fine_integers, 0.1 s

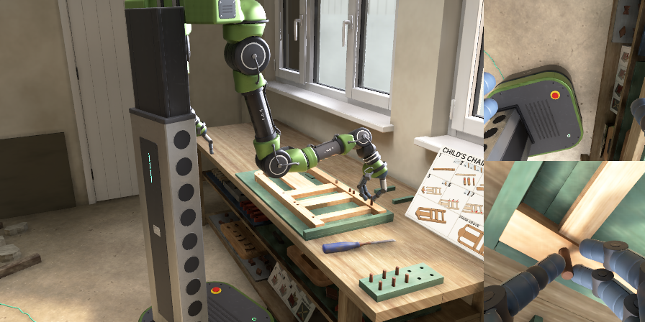R 521 -410 68, 4 7 -100, -37 93 5, 7, tips 0 -8 145, 12 20 147, -12 11 147. L 276 400 114, -1 0 -100, 94 -35 -1, 111, tips 0 65 146, 12 -63 147, -12 -63 147. Base. Camera -853 -1361 774, 59 74 -32, 78 -63 -3
52078,-41025,6842,-5776,30344,995,675,0,-807,14532,1152,2039,14662,-1152,1116,14658,27605,40023,11442,-25788,-17825,24,11096,0,6491,14565,1152,-6311,14672,-1151,-6320,14675,0,0,0

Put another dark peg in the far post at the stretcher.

52055,-41034,6648,-5768,30344,990,0,0,-326,14325,1151,2030,14667,-1151,423,14403,27605,40011,11445,-25787,-17825,23,11098,0,6485,14570,1151,-6331,14699,-1152,-6286,14650,9,-22,5
